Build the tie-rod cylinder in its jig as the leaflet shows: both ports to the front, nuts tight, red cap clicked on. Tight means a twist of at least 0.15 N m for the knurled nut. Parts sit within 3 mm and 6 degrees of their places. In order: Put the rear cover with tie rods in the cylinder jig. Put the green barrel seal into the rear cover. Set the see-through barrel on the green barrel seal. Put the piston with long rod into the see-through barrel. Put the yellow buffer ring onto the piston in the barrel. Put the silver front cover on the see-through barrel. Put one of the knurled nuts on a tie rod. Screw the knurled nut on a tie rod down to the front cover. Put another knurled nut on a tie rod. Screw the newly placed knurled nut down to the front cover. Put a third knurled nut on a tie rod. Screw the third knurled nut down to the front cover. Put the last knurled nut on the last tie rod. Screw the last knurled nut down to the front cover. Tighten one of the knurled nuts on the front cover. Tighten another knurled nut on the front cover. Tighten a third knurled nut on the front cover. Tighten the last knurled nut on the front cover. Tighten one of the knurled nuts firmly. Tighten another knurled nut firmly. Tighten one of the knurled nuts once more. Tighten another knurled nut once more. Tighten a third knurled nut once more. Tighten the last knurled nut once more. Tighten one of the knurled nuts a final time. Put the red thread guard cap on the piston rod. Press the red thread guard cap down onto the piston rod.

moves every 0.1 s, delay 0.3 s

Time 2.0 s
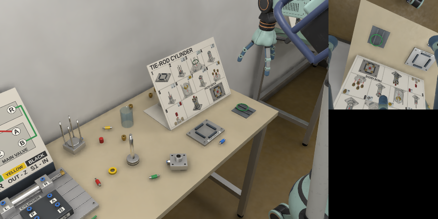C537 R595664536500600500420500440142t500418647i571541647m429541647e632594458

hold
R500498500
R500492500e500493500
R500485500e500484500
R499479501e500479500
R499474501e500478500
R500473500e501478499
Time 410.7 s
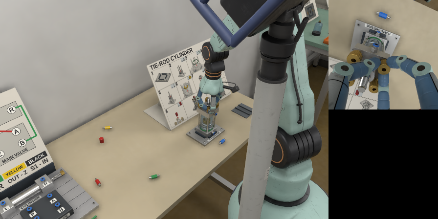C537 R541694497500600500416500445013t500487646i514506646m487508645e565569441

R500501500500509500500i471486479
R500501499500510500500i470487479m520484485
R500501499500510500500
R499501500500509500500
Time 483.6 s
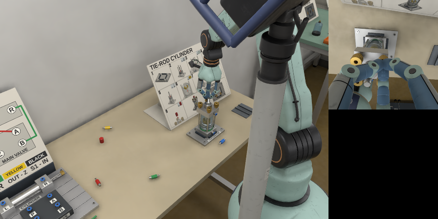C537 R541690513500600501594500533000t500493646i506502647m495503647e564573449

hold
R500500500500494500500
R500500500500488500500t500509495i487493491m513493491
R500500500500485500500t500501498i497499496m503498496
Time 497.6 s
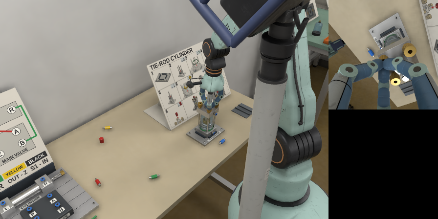C537 R541690497500600500525500597000t500492646i507503645m494504645e566568439

hold
Ri501502501
R500500499t500499500
hold
R499500499500499500500
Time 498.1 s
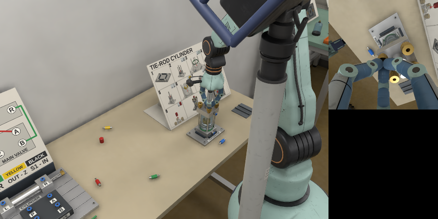C537 R541689497500600500526500597003t500490647i508505647m492505646e566567438

R497498499500493500500
R494495499500486500500
R492495499500483500500
R492497500500483500500
R492498501499483500500
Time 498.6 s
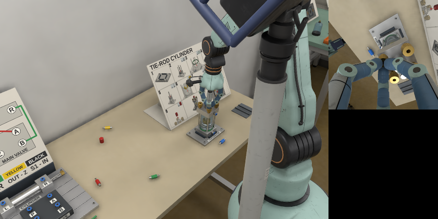C537 R540688497500600500519500598004t500490647i508505647m491505647e566567437

R491498502499482500500
R492498504500482500500
R493499505500483500500
R494500506500483500500
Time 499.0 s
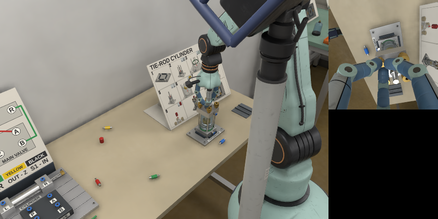C537 R536686497500600500489500599004t500490647i508505647m491505647e565567438

R495501507500483500500
R496502508500483500500
R497502508500483500500
R498502509500482500500
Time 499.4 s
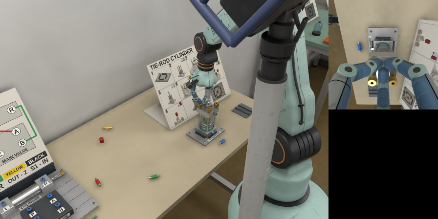C537 R534686499500600500467500594004t500490647i508505647m491505647e564568440

R500503508500483500500
R501505508500483500500
R502505507501484500500
R502504504501490500500
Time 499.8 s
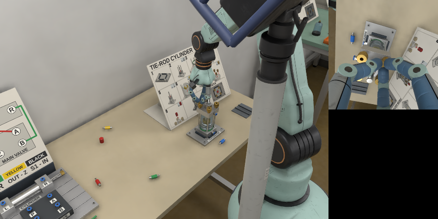C537 R532687503500600499443500582004t500490647i508505647m491505647e563570443

R501502501
hold
hold
R500503500
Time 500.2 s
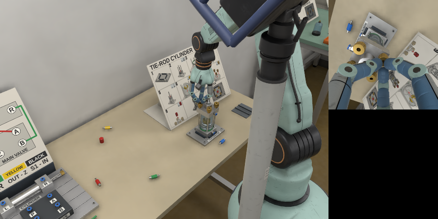C537 R533688505500600500429500570004t500490647i508505647m491505647e562571444

R500506500
R500507500
R500507500
R500510499
R500512499499500500500
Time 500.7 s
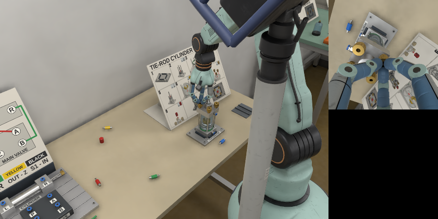C537 R533690505500600501429500570004t500490647i508505646m491505646e562571445

R500515499
R501517499499502499500i500501502
R501517499499508499500t500503499i498500500m502500500
R501517499498514500500t500506498i494498498m506498498
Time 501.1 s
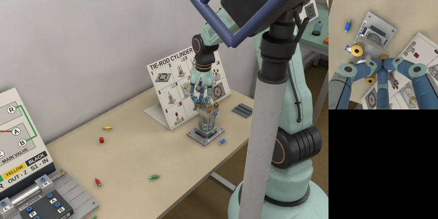C537 R533690506499600501429499570004t500490647i509504645m491504645e562571446

R501517499498518500500
R500516499499520499500t500505498
R499516500499521499500
R499516500499521500500
